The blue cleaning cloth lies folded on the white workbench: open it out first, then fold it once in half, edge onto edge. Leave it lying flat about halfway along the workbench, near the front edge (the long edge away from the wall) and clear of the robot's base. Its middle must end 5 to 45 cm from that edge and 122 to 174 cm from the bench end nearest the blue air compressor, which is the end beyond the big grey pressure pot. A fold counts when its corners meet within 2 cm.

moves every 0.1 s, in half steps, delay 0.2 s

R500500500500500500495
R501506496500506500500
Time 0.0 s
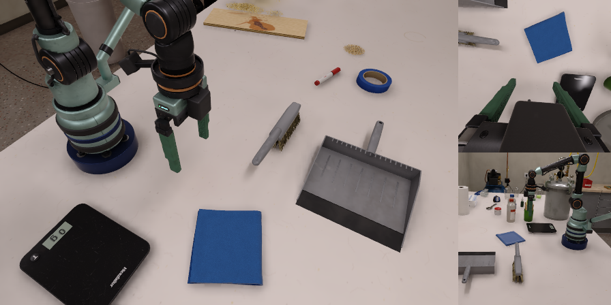C550 R485596332499600501452500412080

R501516486500516500482
R502534471500534500500
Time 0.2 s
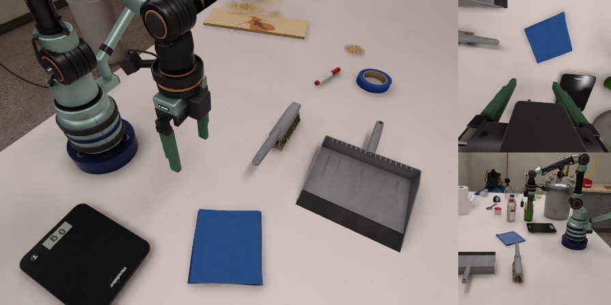C550 R485596332499600501452500412078

R503550457500552500485
R503564447498564499500
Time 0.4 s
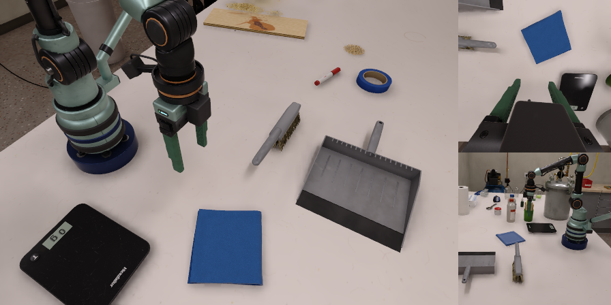C550 R485598331499600501445500416060

R502568441498570499485
R504568442498570499500
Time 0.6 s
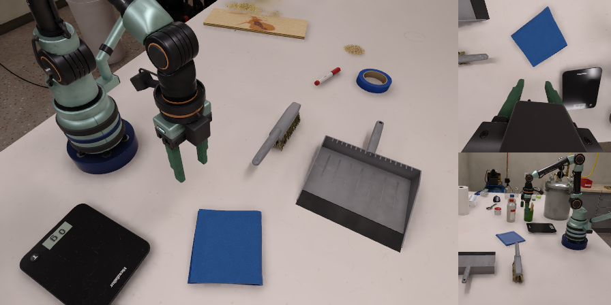C550 R485602327499600501434500425045

R504570442498570499493
R503572450498564499500
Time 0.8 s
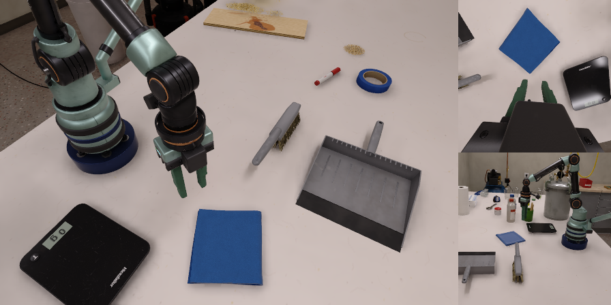C550 R485609321499600501417500444030

R502572461498554499500
R503570477498538499500
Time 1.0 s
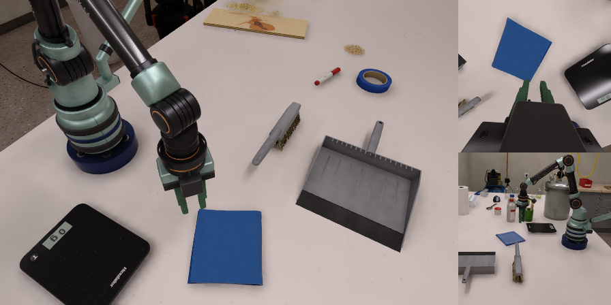C550 R486619314499600500404500472023

R501570488498528499500
R501560496498518499500
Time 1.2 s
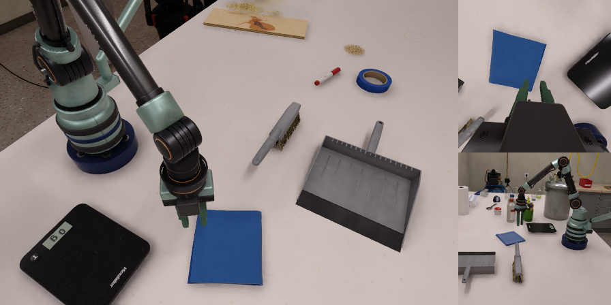C550 R486626310500600500401500490023

R500544500500512500500
R500526500500506500500
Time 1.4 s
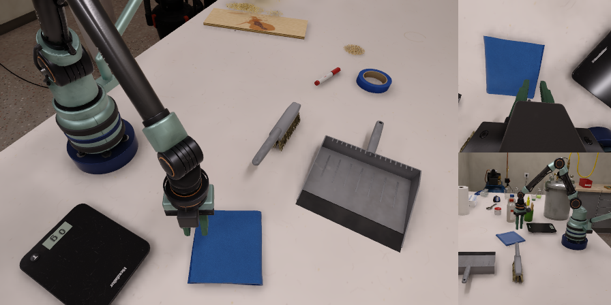C550 R486633310500600500400500499023

hold
hold
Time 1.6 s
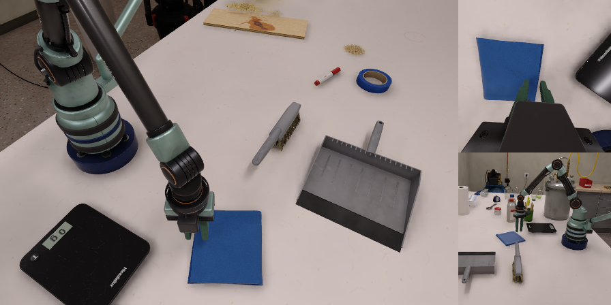C550 R486637310500600500400500502023

hold
R502502501
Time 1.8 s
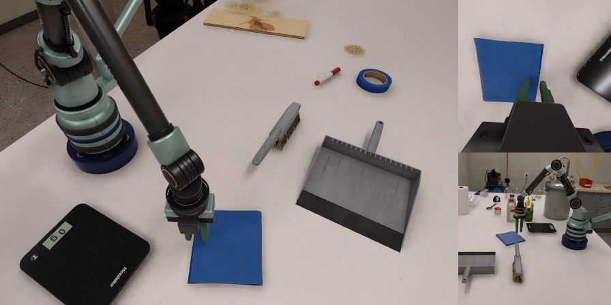C550 R486638310500600500400500503023

R504508501
R506510499
R504512501
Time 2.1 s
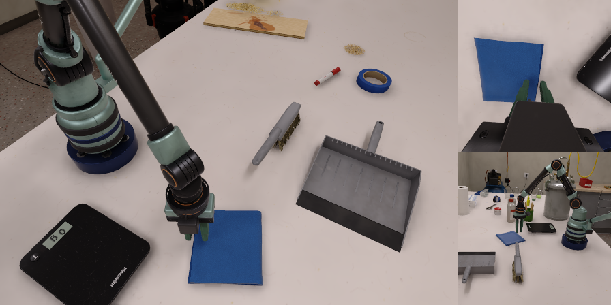C550 R486638310500600500400500502023

R506510502
R507510500
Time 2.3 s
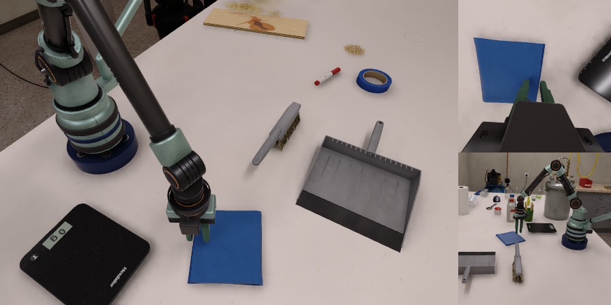C550 R487639310500600500400500502023

R506510499500502500500
R503512500
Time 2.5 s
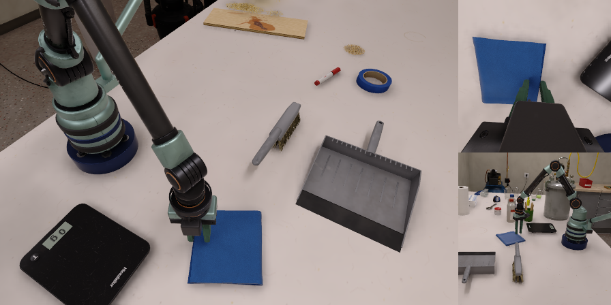C550 R487640310500600500400500502023

R502512501
R500512500
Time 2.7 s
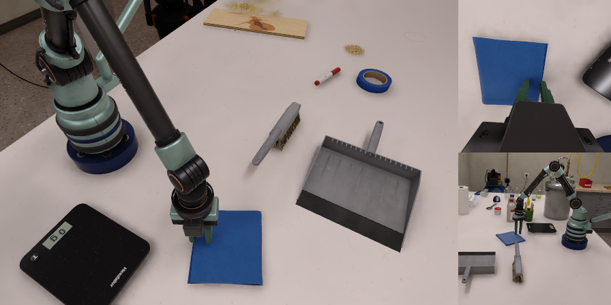C550 R488641310500600500400500503023

R500512500
R500512500
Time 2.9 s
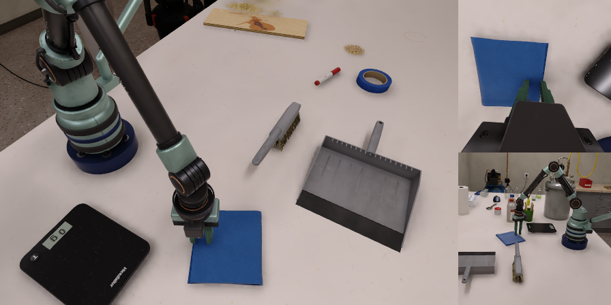C550 R488643310500600500400500503023

R500512500
R500512500500500500497
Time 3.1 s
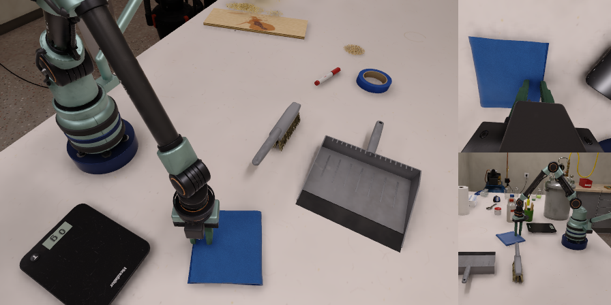C550 R488644310500600500400500503023

R500512500
R500498500
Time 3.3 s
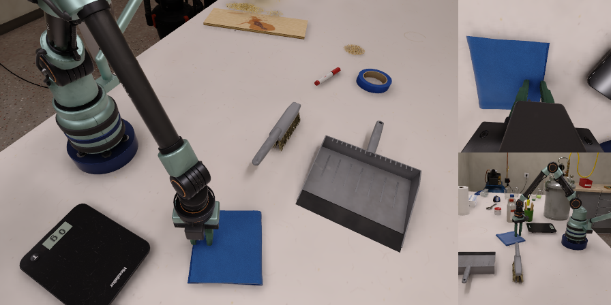C550 R488645310500600500400500503023

hold
hold
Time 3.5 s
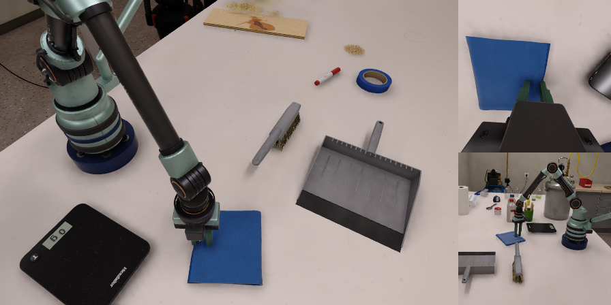C550 R488646310500600500400500503020

hold
hold
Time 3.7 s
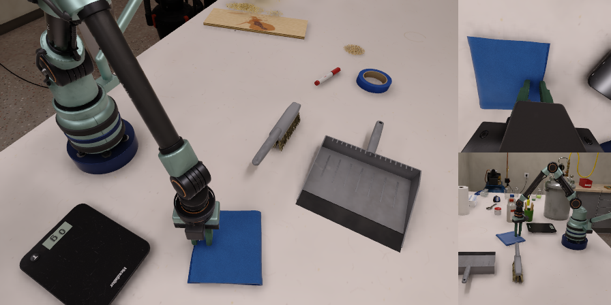C550 R488645310500600500400500503020

hold
R500500500500500500491
R500498500500500500490
R500498500500500500495
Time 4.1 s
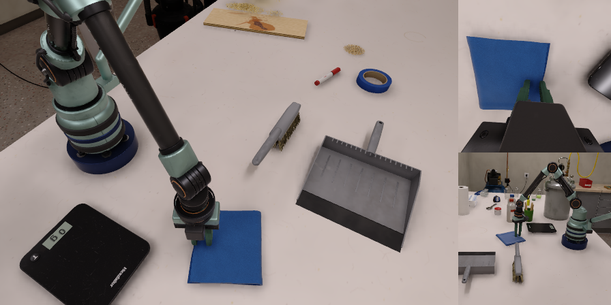C550 R488645310500600500400500503020

hold
R500500500500500500504
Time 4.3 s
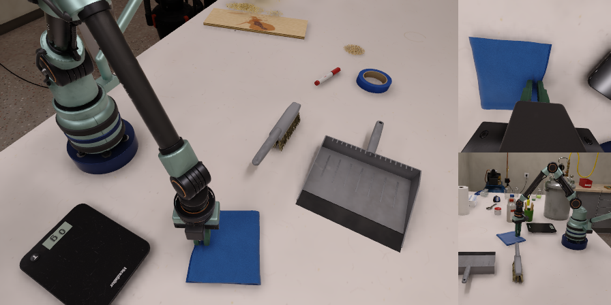C550 R488645310500600500400500503010

R500500500500500500495
hold
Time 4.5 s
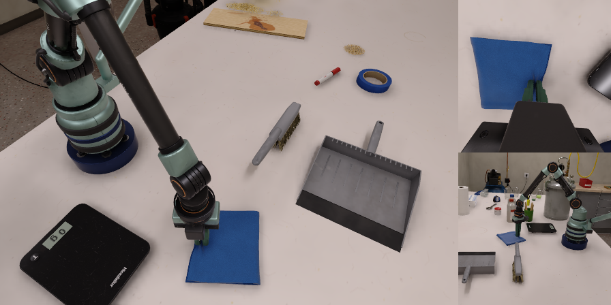C550 R488645310500600500400500503005

hold
hold
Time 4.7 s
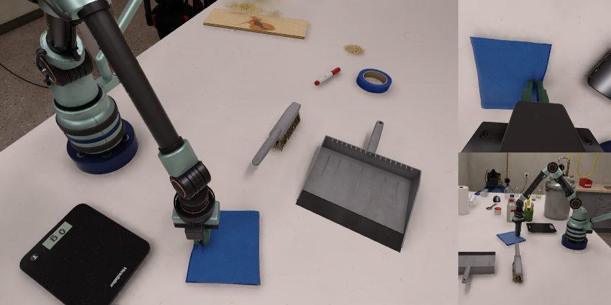C550 R488645310500600500400500503009

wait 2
R497500500
R495498504500502500500
R491496508500506500500
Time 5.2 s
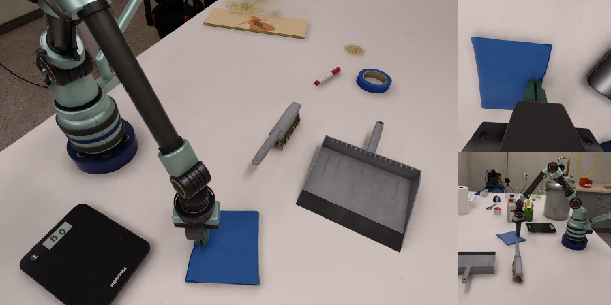C550 R488645310500600500400500503003

R475490516500512500500
R460484522500518500500
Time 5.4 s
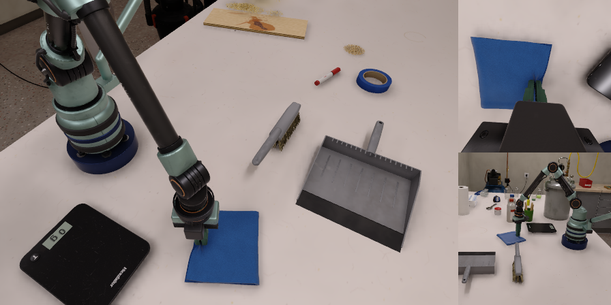C550 R488645310500600500400500504003

R454474527500520500500
R458470525500518500500
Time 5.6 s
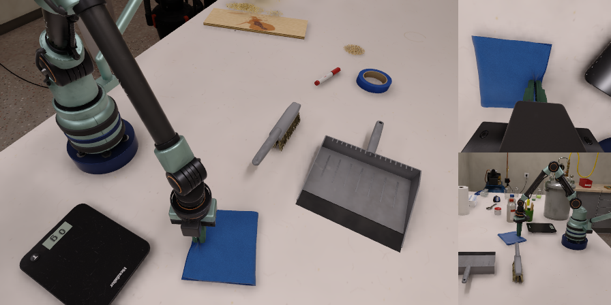C550 R487644311500600500400500506003

R468474518502512501500
R479484511502508501500
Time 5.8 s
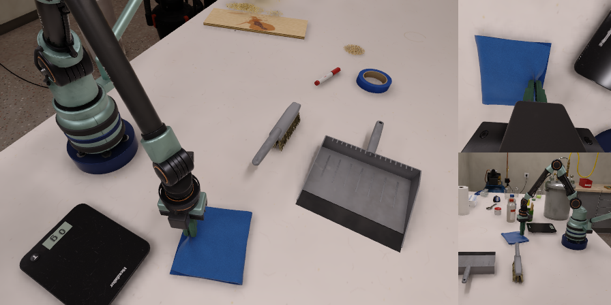C550 R481641314500600500401500515003

R491492505
hold
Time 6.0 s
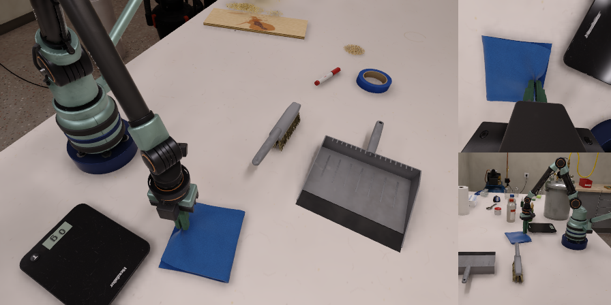C550 R477638316500600500402500519003

hold
hold
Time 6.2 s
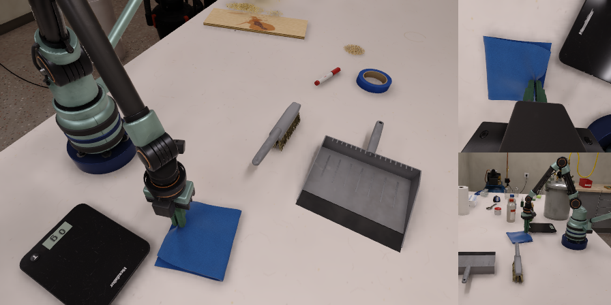C550 R476637317500600500402500521003

hold
R507488498
R515476494500502500500
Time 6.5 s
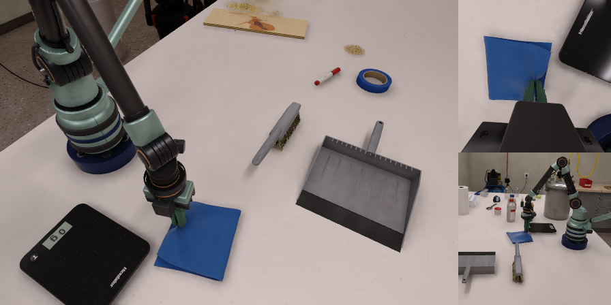C550 R476637317500600500402500521003

R530454490500504500500
R543438487500506500500
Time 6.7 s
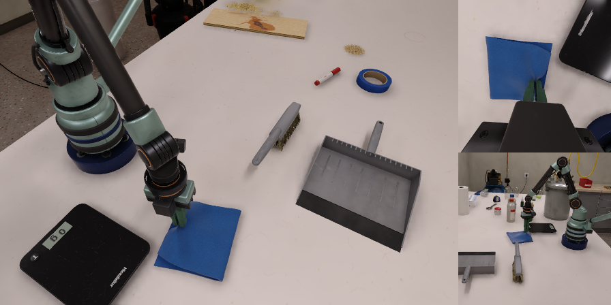C550 R476637317500600500402500521003

R558432484
R570438481500504500500
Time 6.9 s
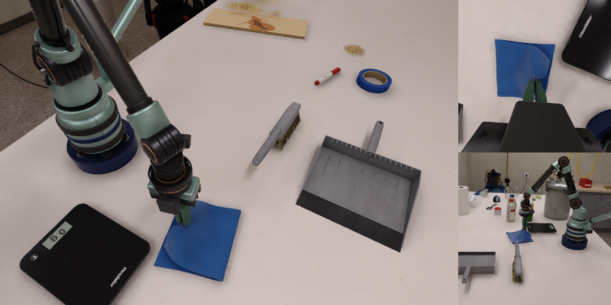C550 R480631316500600500403500523003

R583452478
R591468477
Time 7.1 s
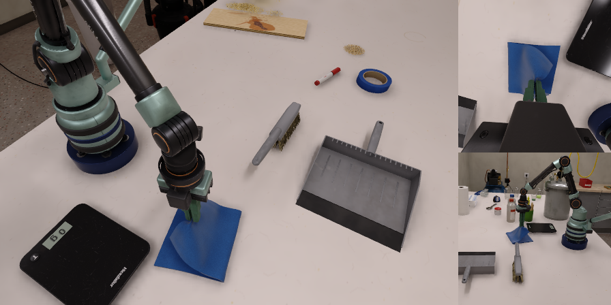C550 R487624314500600500403500524003

R597486476
R598500474
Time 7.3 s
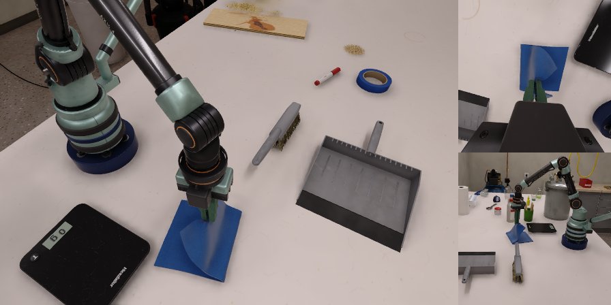C550 R496619311500600500403500525003

R595520475
R589534475
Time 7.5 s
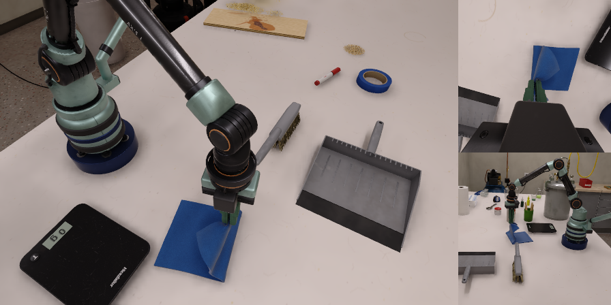C550 R506618309499600500403499525003

R579548480
R568558484
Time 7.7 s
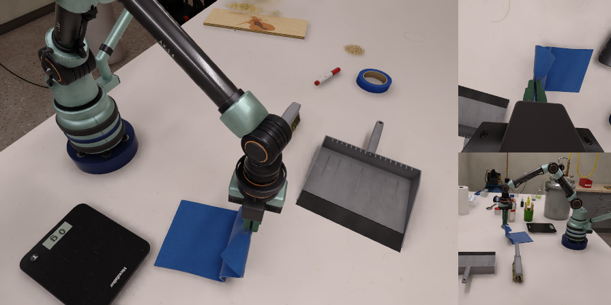C550 R515621306499600501403499525003

R550558488
R533554490
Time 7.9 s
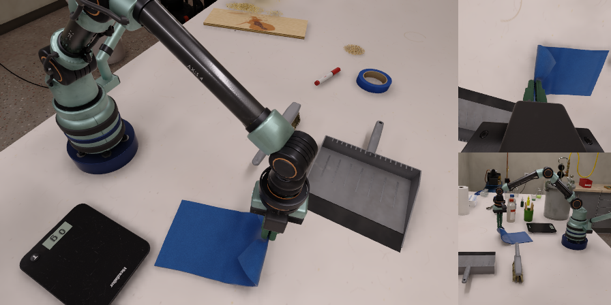C550 R523626305499600501403499525003

R522552491
R516550495
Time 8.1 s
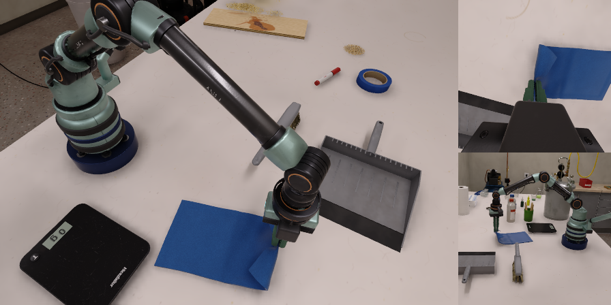C550 R528632303499600500403499525003

R514544495
R510534497500500500527
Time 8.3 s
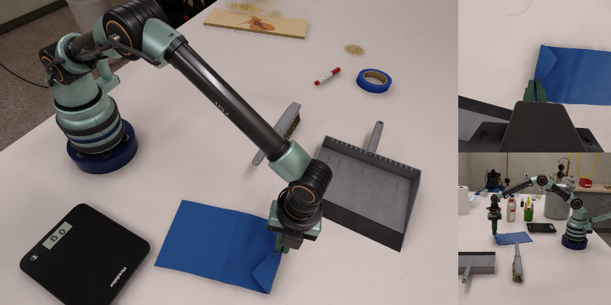C550 R530636303500600500403500525003

R506518499
hold
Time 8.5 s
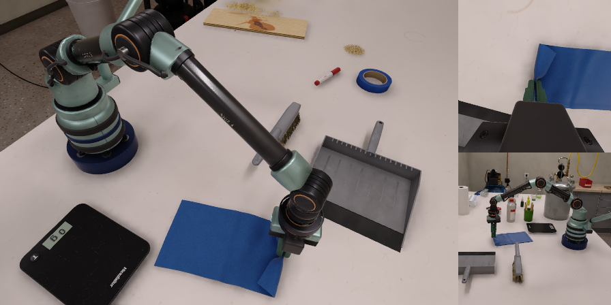C550 R531641302500600500403500525003

hold
R500500500498500499526
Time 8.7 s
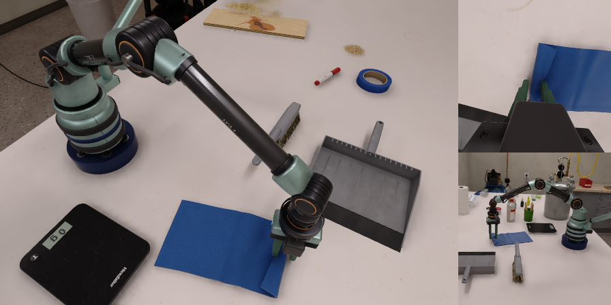C550 R532643302500600500403500525030

R500502500
R501504498500500500503
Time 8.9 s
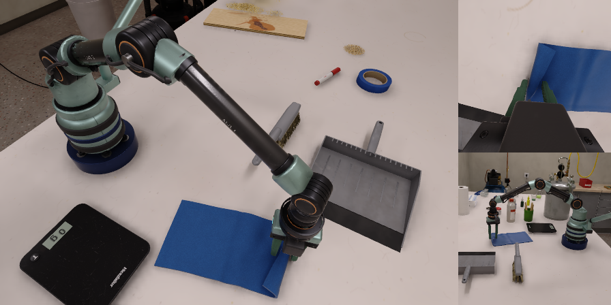C550 R532643302500600500403500525045

R511504496
R522504494
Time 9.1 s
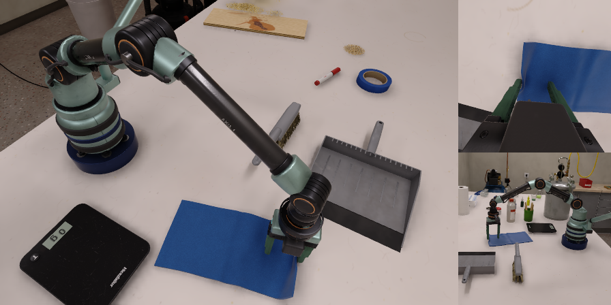C550 R532643302500600500403500525059

R536502492
R547496488
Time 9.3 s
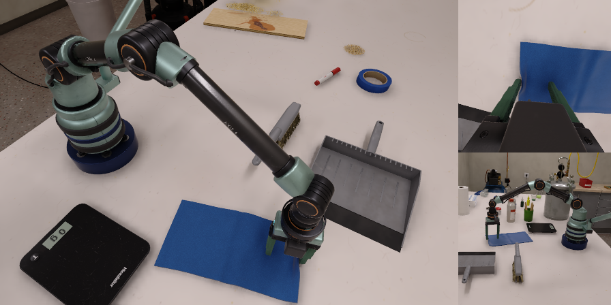C550 R533644302500600500403500525059

R547478488
R535462491500500500475
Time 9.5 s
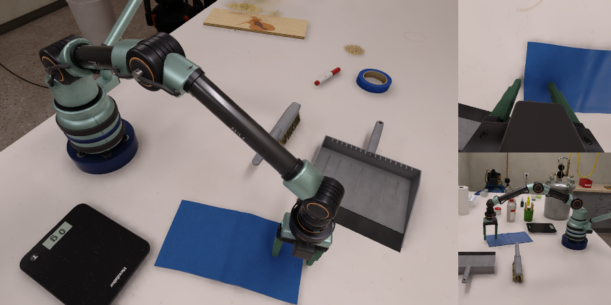C550 R537644301500600500403500525059

R504464498
R475478506498500499475
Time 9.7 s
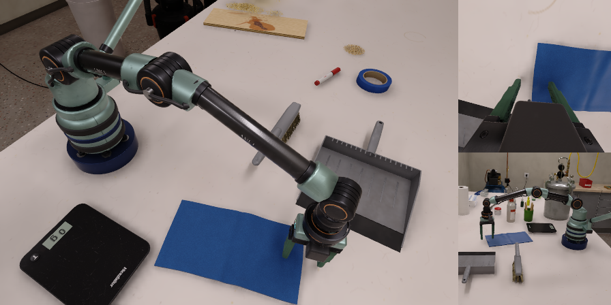C550 R542641300500600500403500525059

R464496508
R468516508500500500500
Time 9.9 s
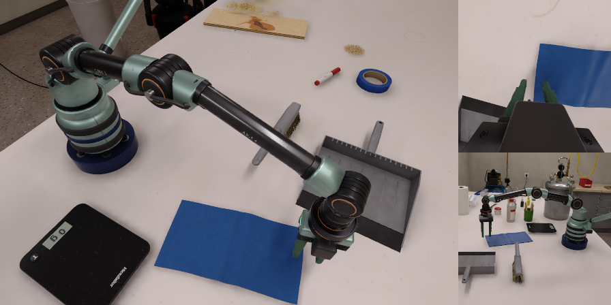C550 R542638300500600500403500525022

R479528504
R492528501
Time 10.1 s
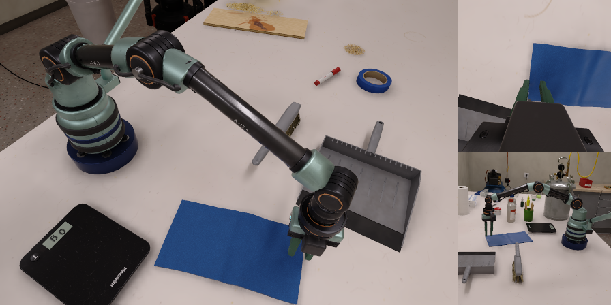C550 R538638301500600500403500525022

R497520500
hold
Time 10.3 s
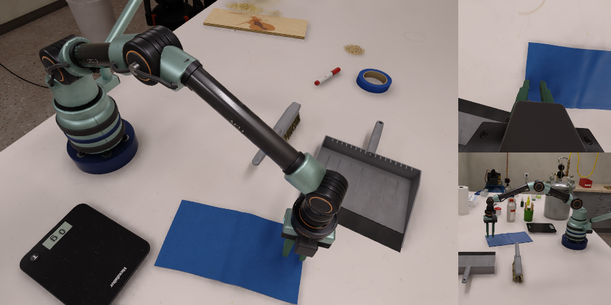C550 R536640301500600500403500525022

hold
hold
